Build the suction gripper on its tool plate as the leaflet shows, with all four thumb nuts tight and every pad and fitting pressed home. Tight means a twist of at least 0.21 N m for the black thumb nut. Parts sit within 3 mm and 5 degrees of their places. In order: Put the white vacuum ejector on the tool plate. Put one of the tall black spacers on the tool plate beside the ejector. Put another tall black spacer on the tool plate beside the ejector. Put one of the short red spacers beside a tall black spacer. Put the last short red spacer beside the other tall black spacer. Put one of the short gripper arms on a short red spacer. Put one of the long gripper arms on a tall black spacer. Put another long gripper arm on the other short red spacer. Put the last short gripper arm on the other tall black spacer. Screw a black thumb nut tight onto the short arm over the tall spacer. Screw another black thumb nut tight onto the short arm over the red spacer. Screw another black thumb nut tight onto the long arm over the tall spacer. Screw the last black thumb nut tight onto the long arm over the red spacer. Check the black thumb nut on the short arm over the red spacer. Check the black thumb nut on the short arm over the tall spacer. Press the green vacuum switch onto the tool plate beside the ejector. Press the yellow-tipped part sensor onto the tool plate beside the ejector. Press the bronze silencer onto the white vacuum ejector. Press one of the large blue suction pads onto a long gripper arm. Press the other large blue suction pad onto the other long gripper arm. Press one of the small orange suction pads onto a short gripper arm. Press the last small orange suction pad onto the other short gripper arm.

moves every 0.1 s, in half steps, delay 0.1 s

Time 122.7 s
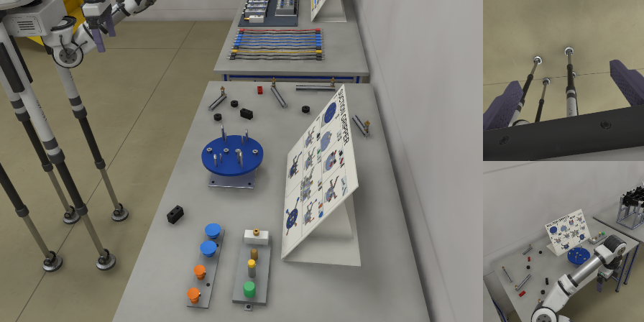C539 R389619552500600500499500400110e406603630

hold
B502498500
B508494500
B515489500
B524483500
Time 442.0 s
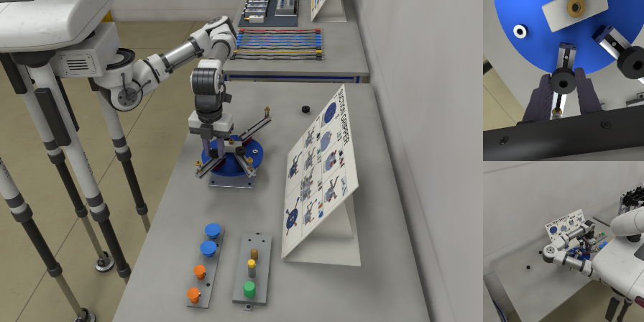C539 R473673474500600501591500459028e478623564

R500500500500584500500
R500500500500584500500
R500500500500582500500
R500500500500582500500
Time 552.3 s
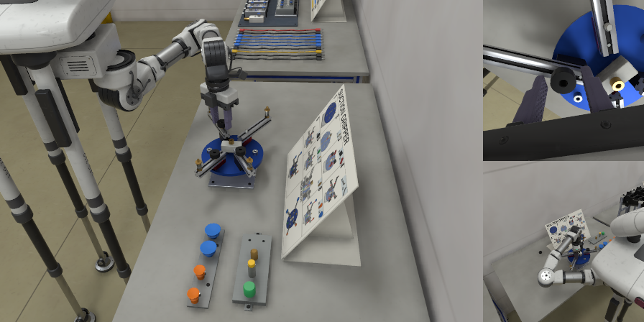C539 R477670507500600501578501437043e456631592

R500500500500436500500
R500500500500436500500
R498500500500436500500
R498500500500436500500
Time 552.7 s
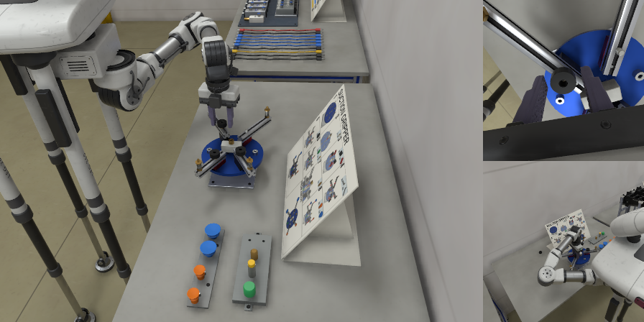C539 R477670507499600501598501479043e454624592

R500500500500436500500
R500500500500434500500
R500500500500434500500
R500500500500436500500
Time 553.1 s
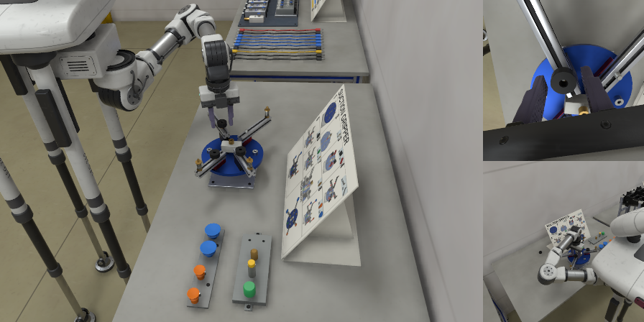C539 R477670507499600501595501531043e450616592

R500500500500450500500
R500498500500474498500
hold
hold
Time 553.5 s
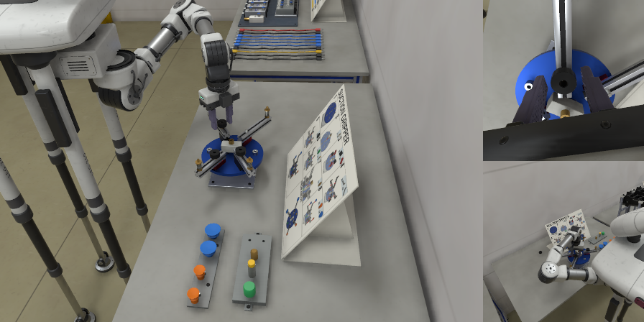C539 R477670506499600501582501557043e448613592

hold
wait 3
R500500500500500502493
hold
R500500500500500500500
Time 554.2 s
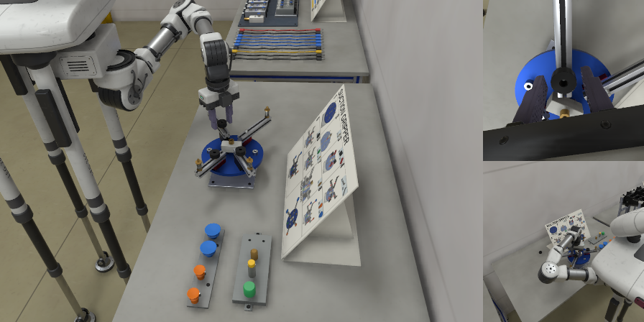C539 R477669506499600501582501557043e448613592

R500500500500500498493
hold
R500500500500500500493
hold
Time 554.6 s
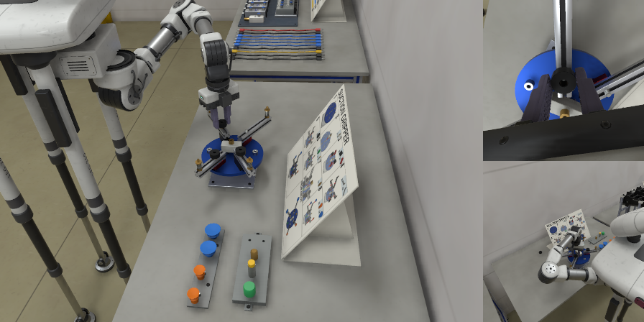C539 R477669506499600501582500557030e448613592

hold
hold
R500502500500500500493
R500500500500500500504
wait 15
R500502500500518500500
R500502500500550500500
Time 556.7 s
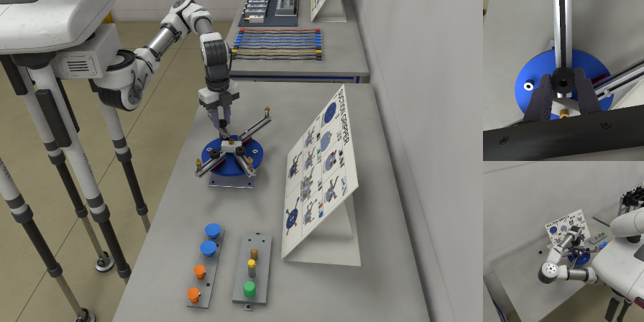C539 R477669507499600501583500556027e448613592

R500502500500574502500
R500500500500584502500
R500500500500584500500
R500500500500584500500
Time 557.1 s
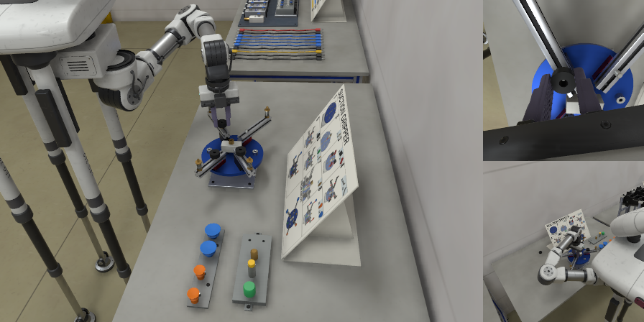C539 R477670507500600501600500507027e451619592

R500500500500584500500
R500500500500584500500
R500500500500584500500
R500500500500582500500
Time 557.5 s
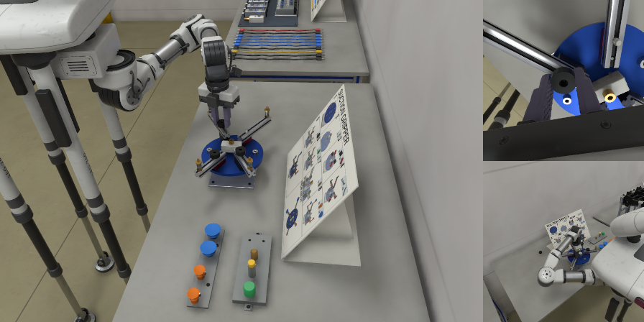C539 R477670507501600501583500444027e455630592

R500500500500582500500
R500500500500584502500
R500500500500584502500
R500500500500584500500
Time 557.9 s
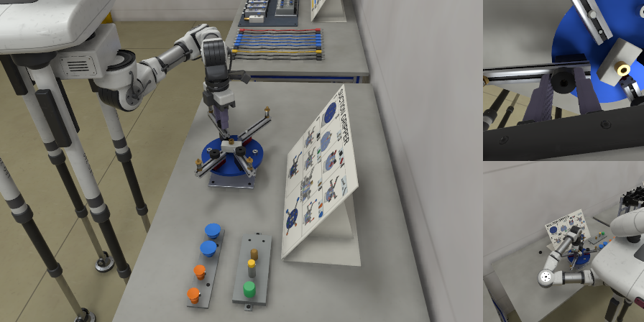C539 R477670507501600501537500407027e458637591

R500500500500584500500
R500500500500584500500
R500500500500582500500
R500500500500582500500
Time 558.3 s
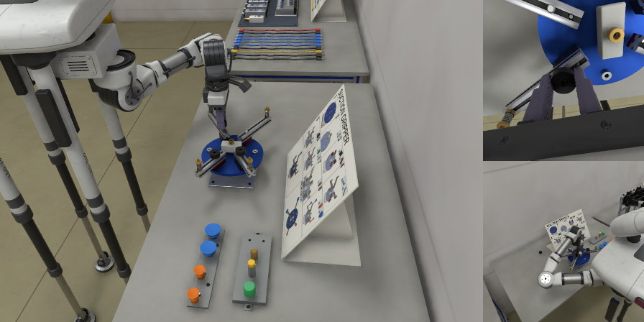C539 R477670506501600500485500401027e460643589

R500500500500584500500
R500500500500584500500
R500500500500584500500
R500500500500566500500
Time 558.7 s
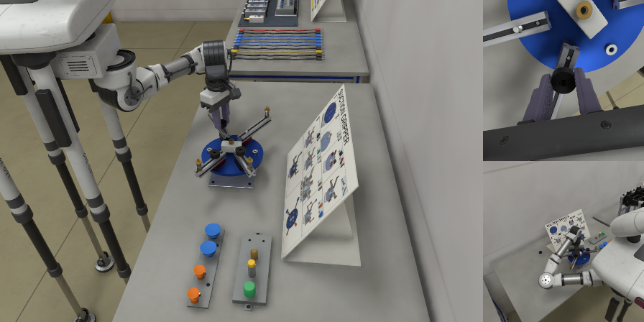C539 R477670506501600500432500427027e463649587

R500500500500534500500
hold
hold
R500500500500500500516
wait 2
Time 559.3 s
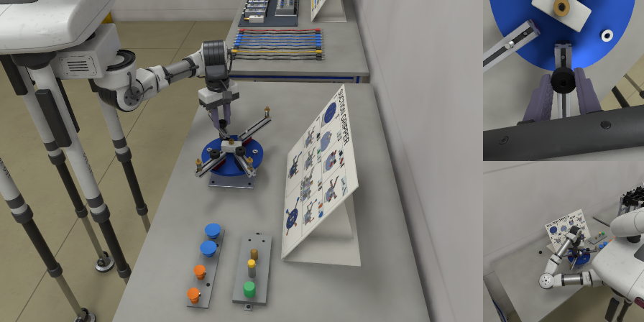C539 R477670506501600499417500444027e464652586

hold
hold
hold
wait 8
R500500500500486500500
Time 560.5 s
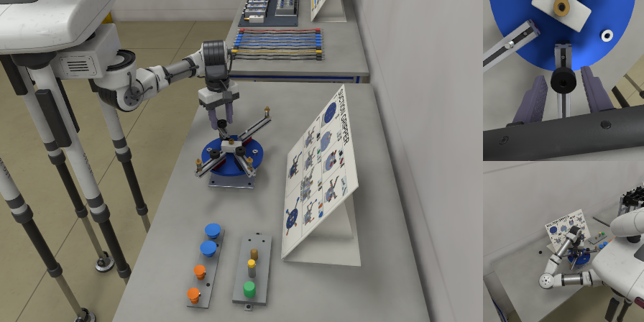C539 R477670506501600499417500444043e464652586

R500500500500462500500
R500500500500442500500
R500500500500436500500
R500500500500436500500
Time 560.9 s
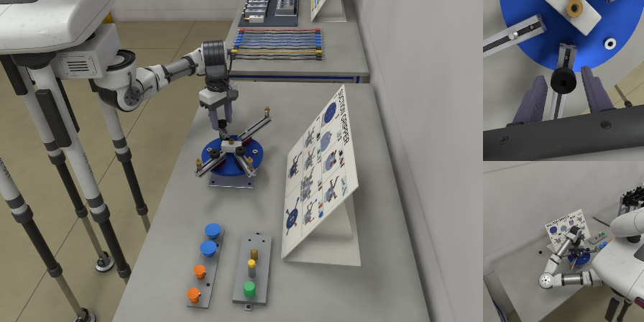C539 R477670506501600500437501422043e463649587

R499500502500436500500
R500500500500434500500
R500500500500434500500
R500500500500436500500
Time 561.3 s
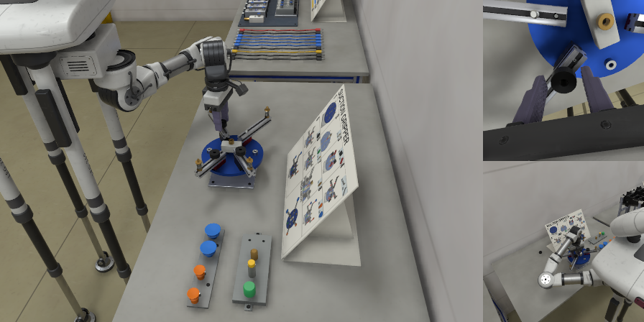C539 R477670506501600501479501402043e461643589

R500500500500436500500
R500500500500436500500
R500498500500436500500
R500498500500436500500
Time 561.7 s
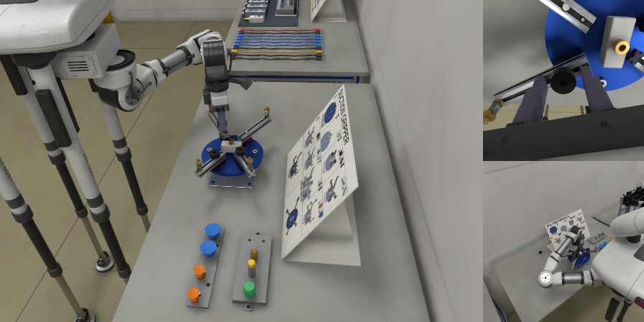C539 R477670507501600501525501403043e459638590

R500500500498436500500
R500500500498434500500
R500500500500434500500
R500500500500436500500
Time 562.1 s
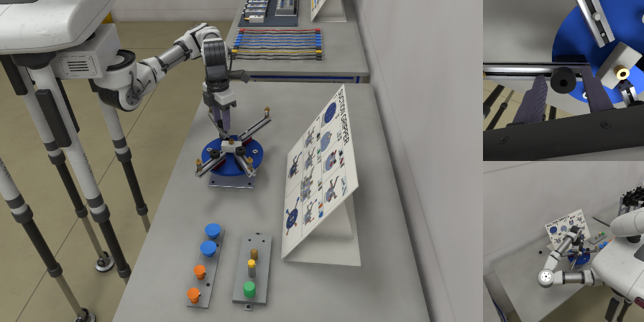C539 R477670507500600501566501425043e457632591

R500500500500436500500
R500500500500436500500
R500500500500436500500
R500500500500436500500
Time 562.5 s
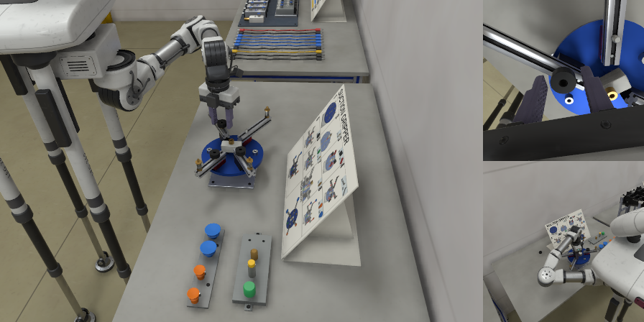C539 R477670506500600501593501462043e454626592

R498500500500436500500
R498500500500436500500
R500500500500436500500
R500500500500434500500
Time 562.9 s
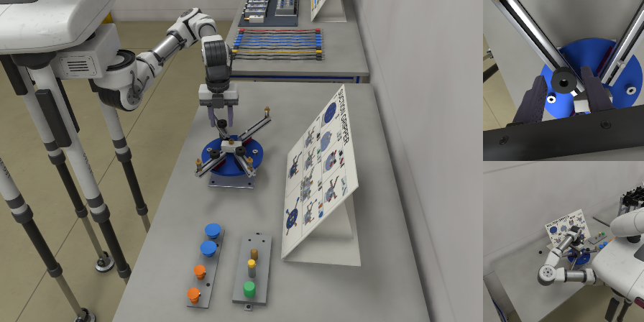C539 R477670506499600501600501502043e452621592

R500500500500434500500
R498500500500436500500
R500500500500450500500
R500500500500474500500
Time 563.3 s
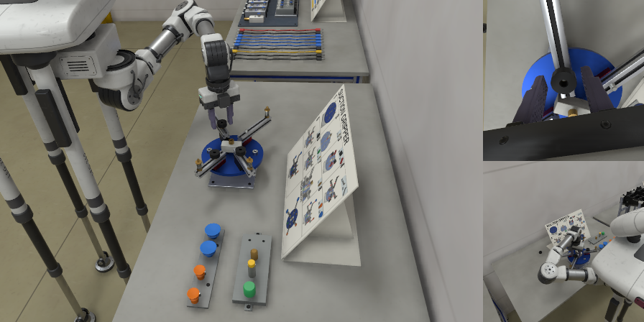C539 R477670507499600501586501551043e448613592

hold
hold
hold
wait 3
R500500500500500500493
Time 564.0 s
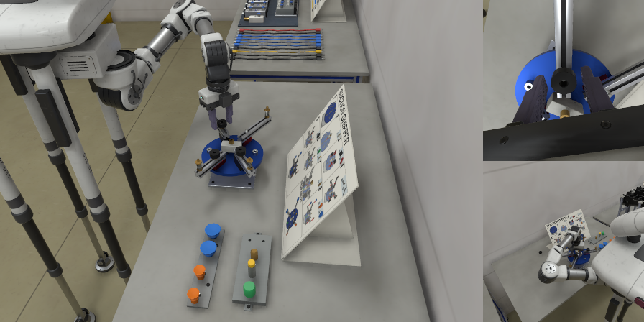C539 R477670507498600501583501556043e448613592

hold
hold
R500500500500500500504
R500498500500500500493
hold
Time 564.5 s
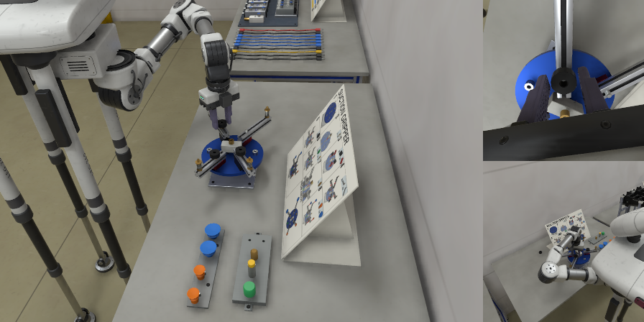C539 R477670506498600501582501557036e448613592

R500500500
hold
R500500500500500500493
hold
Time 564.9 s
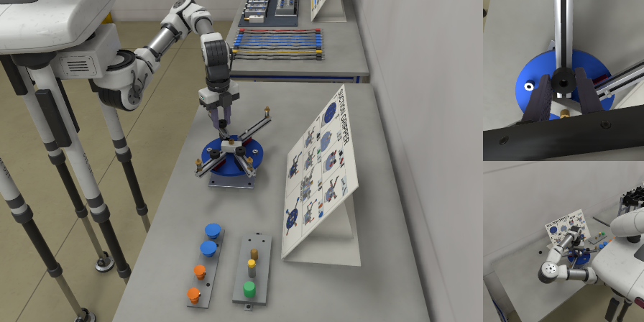C539 R477670507499600501582501557028e448613592

hold
hold
R500500500500500500493
R500500500500500500504
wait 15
R500500500500518500500
R500500500500550500500
R500500500500574500500
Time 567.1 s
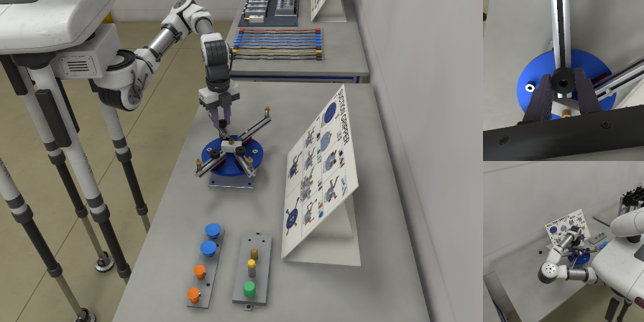C539 R477670507499600501587501549027e448613592

R500500500500584500500
R500500500500584500500
R500500500500584500500
R500500500498584500500
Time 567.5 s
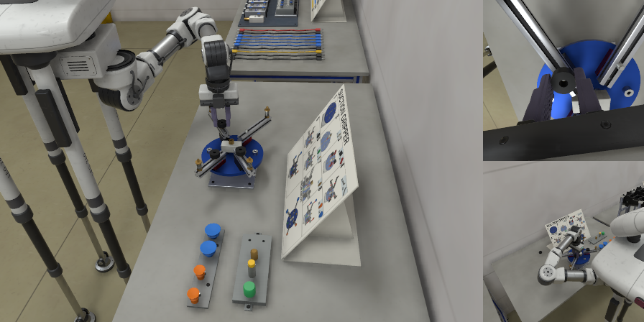C539 R477670507499600502600501492027e452621592

R500500498498584500500
R500500498500582500500
R500500500500582500500
R500500500500584500500
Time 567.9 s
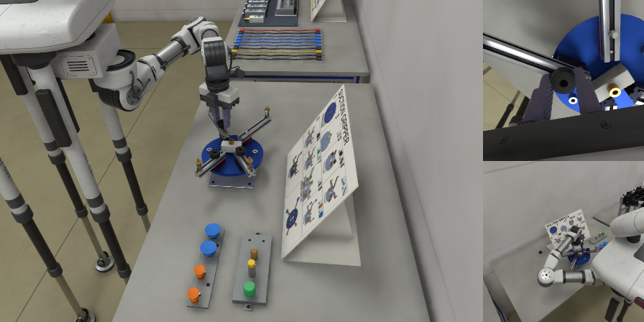C539 R477670507500600501578501438027e456630592

R500500500500584500500
R500500500500584500500
R500500500500584500500
R500500500500584500500
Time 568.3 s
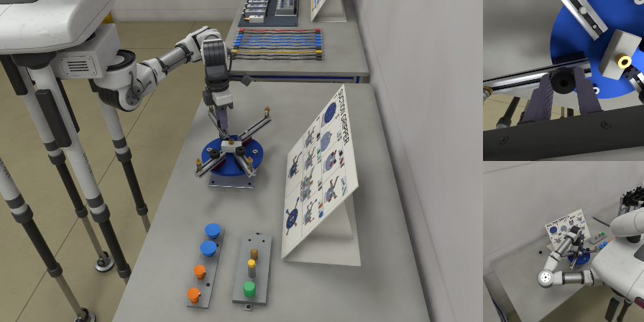C539 R477670507501600501529501404027e458637591

R500500500500582500500
R500500500500582500500
R500500500500584500500
R500500500500584500500
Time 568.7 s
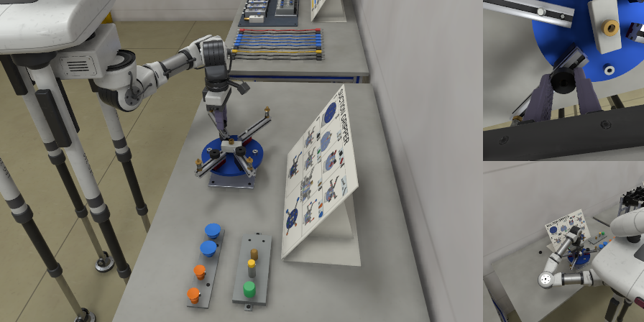C539 R477670506501600500471501404027e461644589

R500500500500584500500
R500500500500584500500
R500500500500566500500
R500500500500534500500
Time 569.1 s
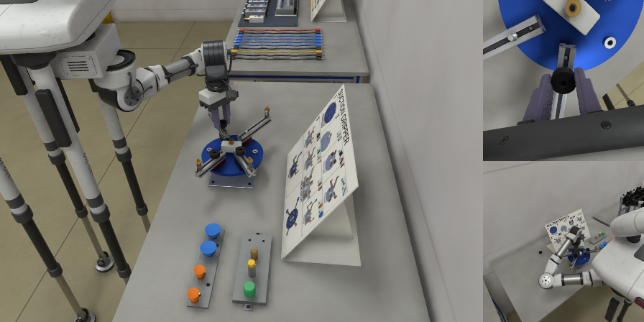C539 R477670506501600499422501437027e463651587

hold
hold
R500500500500498500516
hold
hold
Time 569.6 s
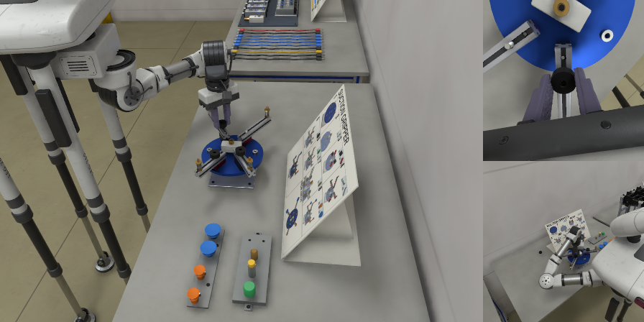C539 R477670506501600499417501444027e464652586

hold
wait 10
R500500500500500500493
hold
hold
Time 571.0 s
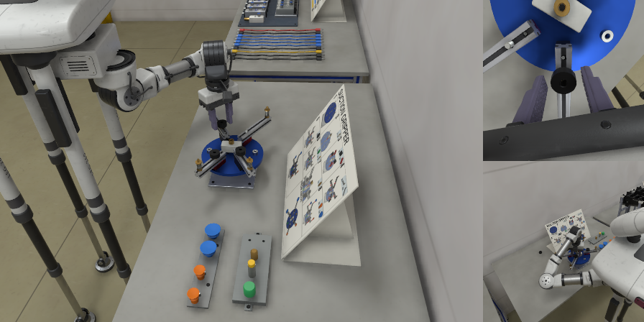C539 R477670506501600499418501443043e464652586

R500500500500500500504
R500500500500500500504
R500500500500500500504
hold
R500500500500500500504
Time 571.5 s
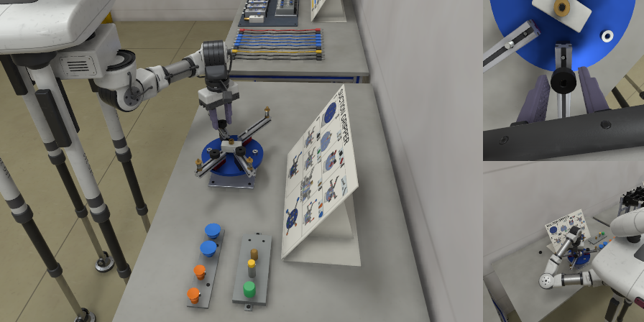C539 R477670506501600499418501443037e464652586

hold
R500500500500500500493
hold
hold
R500500500500500500504
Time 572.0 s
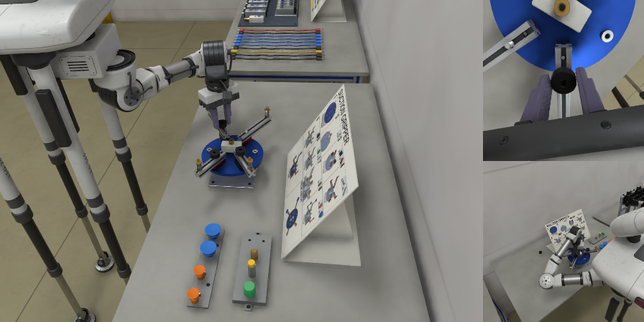C539 R477670506501600499418501443028e464652586

R500500500500500500504
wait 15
R500500500500500500515
hold
hold
hold
hold
hold
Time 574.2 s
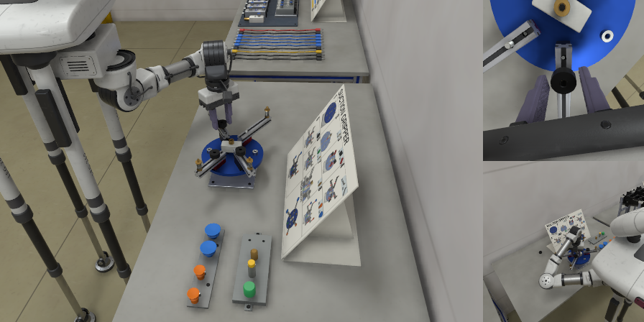C539 R477670506501600499418501443042e464652586

hold
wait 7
R500500500500486500500
R500500500500462500500
R500500500500442500500
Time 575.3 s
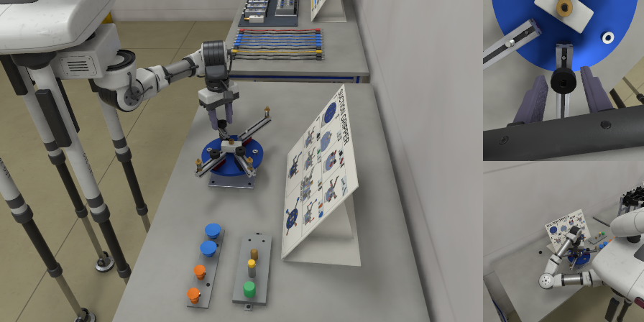C539 R477670506501600499425501434042e463651587

R500500500500436500500
R500500500498436500500
R500500500498436500500
R500500500500434500500
